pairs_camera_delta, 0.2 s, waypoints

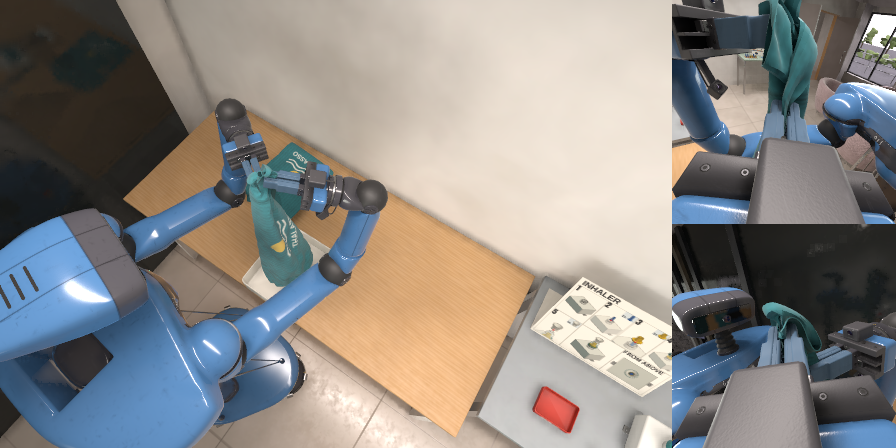R -140 -95 835, -97 -16 -17, 7 -91 42, 8. L -180 -93 915, 39 84 -39, -92 35 -16, 7. Base. Camera 2388, 0 -42 -91

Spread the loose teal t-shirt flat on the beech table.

R: position x=+0 y=-6 z=-13 rotation rx=+0.0 ry=+0.2 rz=+0.3 grip=-1 | L: position x=+0 y=-6 z=-13 rotation rx=-0.1 ry=+0.0 rz=+0.1 grip=-1
